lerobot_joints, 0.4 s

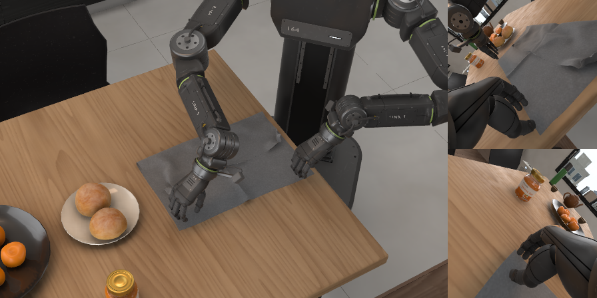R joints 79 20 -86 57 45 -75 78, 701 -184 35, -1 1 -100, 82 -58 -1, 26, tips 13 20 104, 17 58 105, 4 59 105, -11 59 103, -23 61 92. L joints 72 45 -85 116 61 -54 24, 470 56 35, -1 1 -100, -61 79 1, 25, tips 13 -20 104, 18 -58 105, 3 -58 105, -11 -58 102, -23 -60 92. Torso joints 590. Camera 1754 118 1490, -65 -14 -74, -26 97 4
{"right_j1.pos": 78.9, "right_j2.pos": 20.3, "right_j3.pos": -85.5, "right_j4.pos": 56.9, "right_j5.pos": 45.2, "right_j6.pos": -74.9, "right_j7.pos": 78.2, "right_grip.pos": 32, "right_thumb_x.pos": 12.7, "right_thumb_y.pos": 20.1, "right_thumb_z.pos": 104.1, "right_index_x.pos": 17.3, "right_index_y.pos": 58.3, "right_index_z.pos": 105.2, "right_middle_x.pos": 3.5, "right_middle_y.pos": 58.7, "right_middle_z.pos": 105.1, "right_ring_x.pos": -10.6, "right_ring_y.pos": 59.1, "right_ring_z.pos": 102.5, "right_little_x.pos": -22.8, "right_little_y.pos": 60.8, "right_little_z.pos": 91.7, "left_j1.pos": 72.2, "left_j2.pos": 44.6, "left_j3.pos": -85.5, "left_j4.pos": 116.1, "left_j5.pos": 61.2, "left_j6.pos": -54.2, "left_j7.pos": 23.7, "left_grip.pos": 32, "left_thumb_x.pos": 12.9, "left_thumb_y.pos": -20.3, "left_thumb_z.pos": 104.3, "left_index_x.pos": 17.7, "left_index_y.pos": -58.3, "left_index_z.pos": 105.4, "left_middle_x.pos": 3.1, "left_middle_y.pos": -58.3, "left_middle_z.pos": 104.9, "left_ring_x.pos": -10.9, "left_ring_y.pos": -58.3, "left_ring_z.pos": 102.4, "left_little_x.pos": -23.5, "left_little_y.pos": -60.2, "left_little_z.pos": 91.6, "t1.pos": 590.1}

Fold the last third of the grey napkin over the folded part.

{"right_j1.pos": 77.8, "right_j2.pos": 17.1, "right_j3.pos": -85.8, "right_j4.pos": 50.7, "right_j5.pos": 44.0, "right_j6.pos": -73.0, "right_j7.pos": 78.9, "right_grip.pos": 32, "right_thumb_x.pos": 12.7, "right_thumb_y.pos": 19.6, "right_thumb_z.pos": 104.3, "right_index_x.pos": 17.8, "right_index_y.pos": 58.4, "right_index_z.pos": 105.2, "right_middle_x.pos": 3.5, "right_middle_y.pos": 58.8, "right_middle_z.pos": 105.1, "right_ring_x.pos": -10.6, "right_ring_y.pos": 59.7, "right_ring_z.pos": 102.5, "right_little_x.pos": -22.8, "right_little_y.pos": 60.6, "right_little_z.pos": 91.7, "left_j1.pos": 70.1, "left_j2.pos": 44.6, "left_j3.pos": -85.7, "left_j4.pos": 116.2, "left_j5.pos": 56.1, "left_j6.pos": -53.9, "left_j7.pos": 28.4, "left_grip.pos": 32, "left_thumb_x.pos": 12.8, "left_thumb_y.pos": -20.1, "left_thumb_z.pos": 104.1, "left_index_x.pos": 17.6, "left_index_y.pos": -58.3, "left_index_z.pos": 105.4, "left_middle_x.pos": 3.4, "left_middle_y.pos": -57.8, "left_middle_z.pos": 104.7, "left_ring_x.pos": -10.9, "left_ring_y.pos": -58.4, "left_ring_z.pos": 102.4, "left_little_x.pos": -23.5, "left_little_y.pos": -60.3, "left_little_z.pos": 91.6, "t1.pos": 590.1}
